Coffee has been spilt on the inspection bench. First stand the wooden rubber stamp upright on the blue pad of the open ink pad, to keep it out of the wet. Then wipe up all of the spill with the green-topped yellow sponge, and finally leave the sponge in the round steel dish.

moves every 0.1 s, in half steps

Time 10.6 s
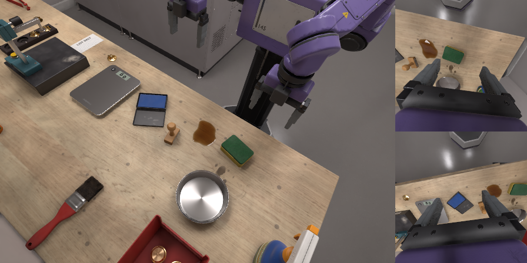C557 R499602404500600500580500440094e514533485 L556610337499600500581501441094e618538391

R500500500500500500489
R497508482499498502500
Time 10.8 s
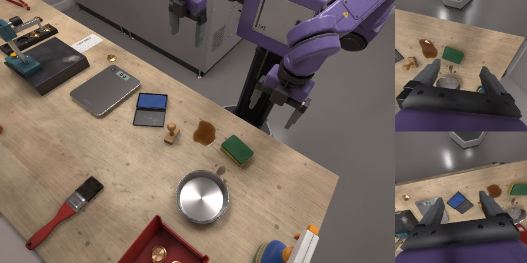C557 R499602404500600500580500440083e514533485 L556610337499600500581501441094e618538391

R492520455496496502490
R486534422492494505500
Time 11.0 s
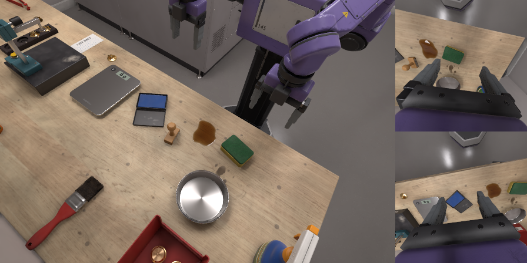C557 R499603402499600500581500441073e514534483 L556610338499600500581501441094e618538391

R480544397491490507489
R478552382489488507500
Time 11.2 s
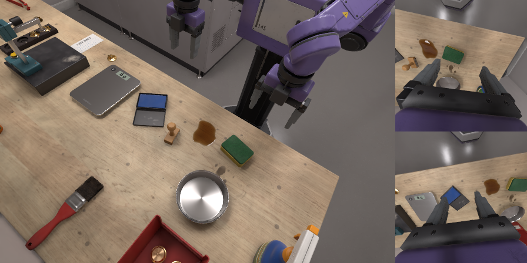C557 R497607391497600497583501444062e513536476 L556610338499600500581501441094e618538391

R477558376488488509500
R479558373485486510500
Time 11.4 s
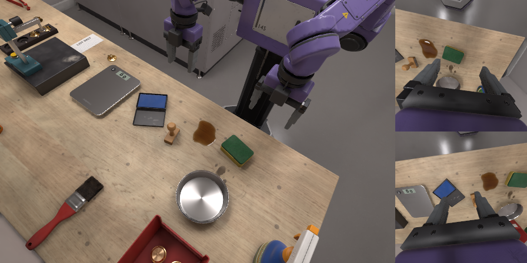C557 R495611383496600495584500446062e513540467 L556610337499600500581501441094e618538391

R482558370482486510500
R483556369482486510500e493570407
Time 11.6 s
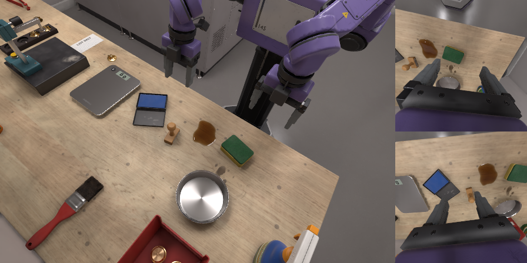C557 R494617370493599489587501450062e512544459 L556610337499600500581501441094e618538391

R482558370483486509500
R479562380484488507500
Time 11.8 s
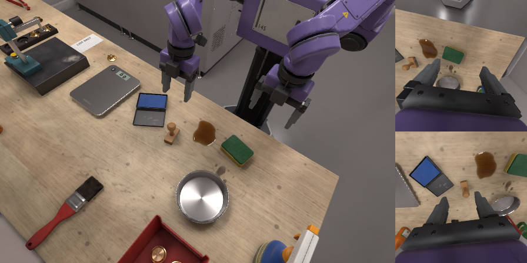C557 R492622359492598485589500454062e512551451 L556610337499600500581501441094e618538391

R476570392486488508500
R480570420489492507500
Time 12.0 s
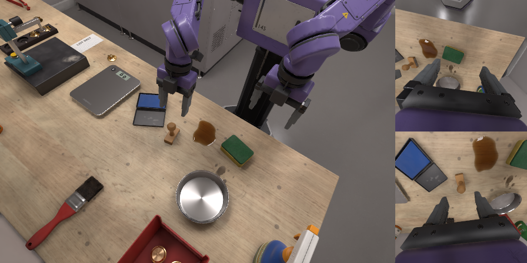C557 R490628351491598481590500456062e512559444 L556610337499600500581501441094e618538391

R488566451492494505500
R496546476
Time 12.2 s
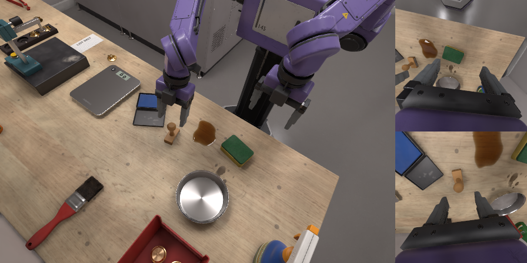C557 R490633347490597480591501458062e512564439 L556610337499600500581501441094e618538391

R498526492
R498510499497500501500
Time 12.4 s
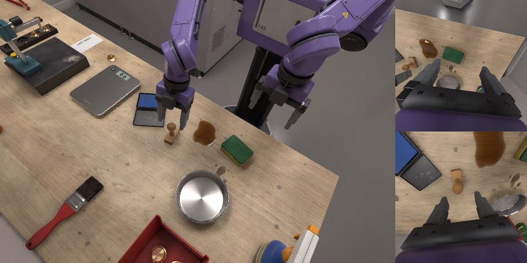C557 R490635346490597479591501458062e512566438 L556610337499600500581501441094e618538391

hold
hold
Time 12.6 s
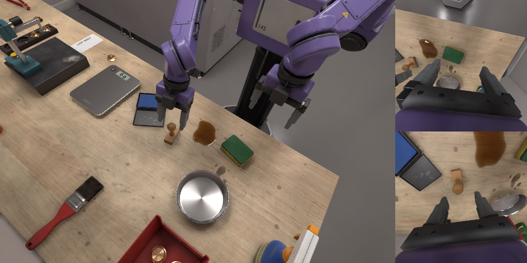C557 R489636346490597478591500458062e512566439 L556610337499600500581501441094e618538391

hold
R501524498
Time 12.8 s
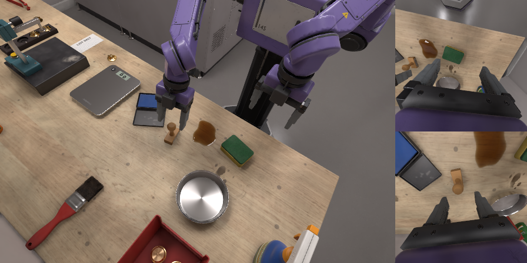C557 R489636346490597478591500458062e512566439 L556610337499600500581501441094e618538391

R501550498
R503572499
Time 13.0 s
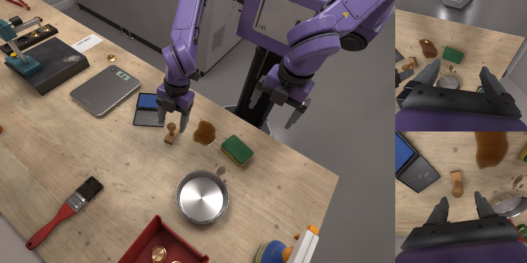C557 R490640346489597478591500458062e512567438 L556610338499600500581501441094e618538391

R500574500500500500488
R500564500
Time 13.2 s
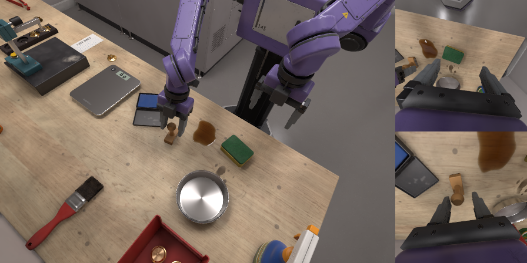C557 R490647346490597478591500458050e512569437 L556610337499600500581501441094e618538391

R499546502
R499526502
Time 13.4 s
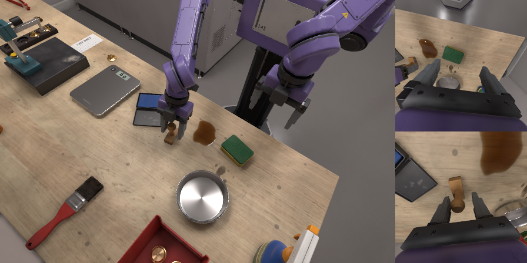C557 R489650346490597478591500458050e511571436 L556610337499600500581501441094e618538391

hold
R500504500
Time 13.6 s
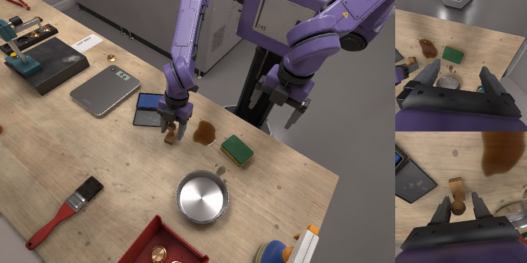C557 R489651346490597478591500458050e511572436 L556610337499600500581501441094e618538391

R500502500500500500470
hold
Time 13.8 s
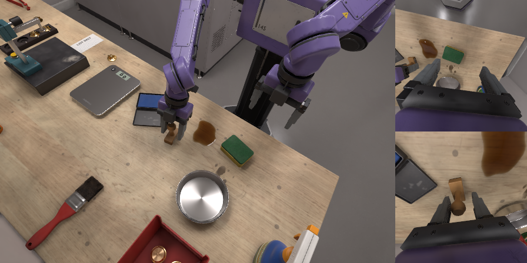C557 R489651346490597478591500458050e511572436 L556610337499600500581501441094e618538391

hold
hold
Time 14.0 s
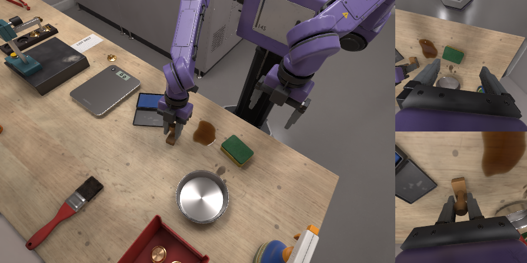C557 R489651346490597478591500458029e511572436 L556610337499600500581501441094e618538391

hold
R502498501
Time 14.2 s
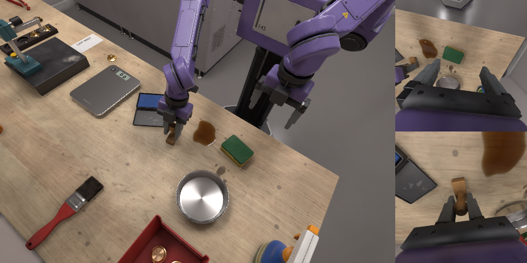C557 R489651346490597478591500458029e511572436 L556610337499600500581501441094e618538391

hold
hold
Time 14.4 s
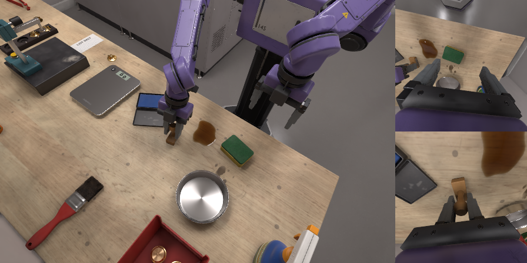C557 R489651346490597478591500458029e511572436 L556610337499600500581501441094e618538391

hold
R499468502500504500500
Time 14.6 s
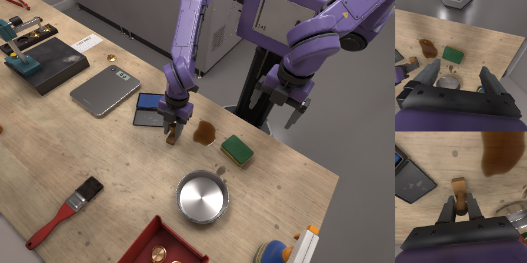C557 R490651346490597478591500458029e511572436 L556610337499600500581501441094e618538391

R495438509500512500500
R481416531500532500500
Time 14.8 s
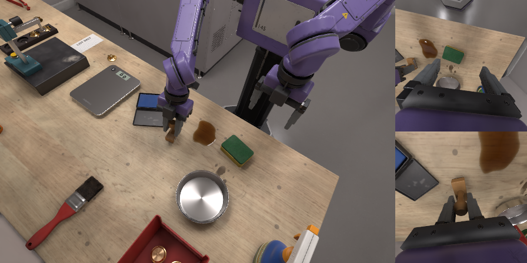C557 R489647346489597478590500456029e512569437 L556610337499600500581501441094e618538391

R469420559500554500500e506428541
R458442582500570500500
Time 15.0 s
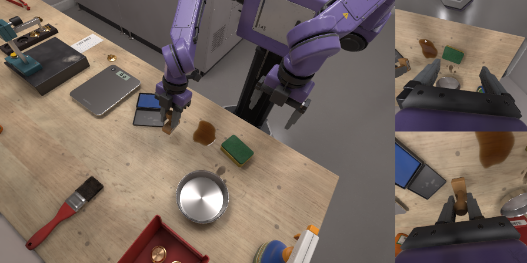C557 R486639352485597480580500441029e512564440 L556610337499600500581501441094e618538391

R449466596500576500500
R447484599503580499500
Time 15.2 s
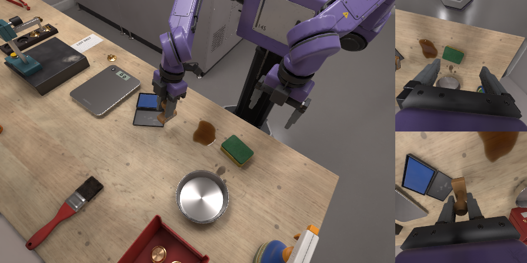C557 R482636360481597484565500424029e513557444 L556610338499600500581501441094e618538391

R446490598503580499500
R447492596503580499500
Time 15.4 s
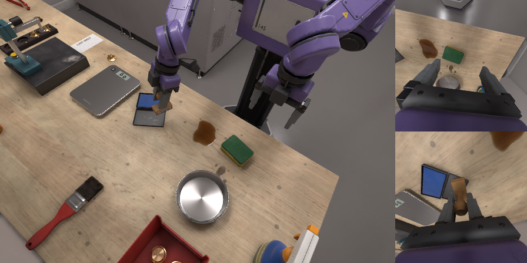C557 R477636368478597489546500411029e514553447 L556610337499600500581501441094e618538391

R447496596500580500500
R450512594500578500500
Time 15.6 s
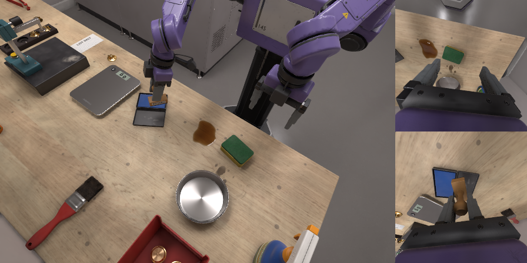C557 R474635373477597493531500405029e516550449 L556610337499600500581501441094e618538391

R457530586500572500500e507488509
R472546562502552501500
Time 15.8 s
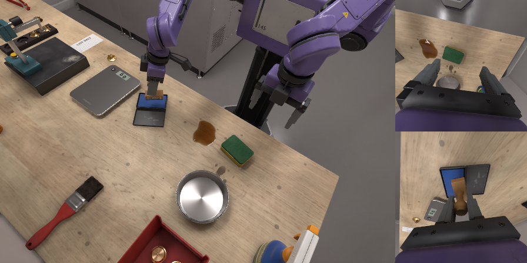C557 R469638382476597499504500400029e517548450 L556610338499600500581501441094e618538391

R486552536502528501500
R496540514
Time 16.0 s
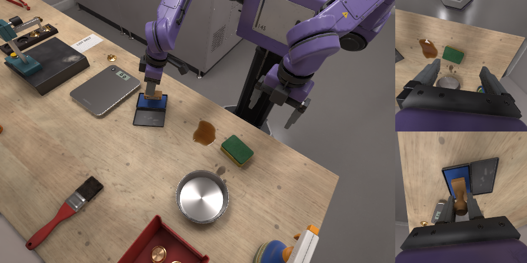C557 R468641385476597501498500400029e517549450 L556610338499600500581501441094e618538391

hold
hold
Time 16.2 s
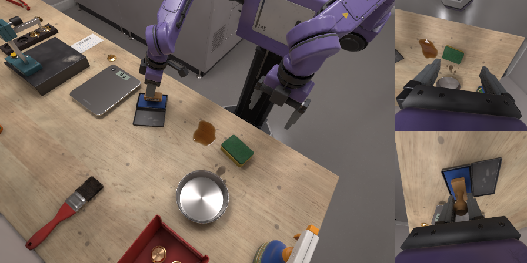C557 R468644385476597501497500400029e517550449 L556610337499600500581501441094e618538391

hold
hold
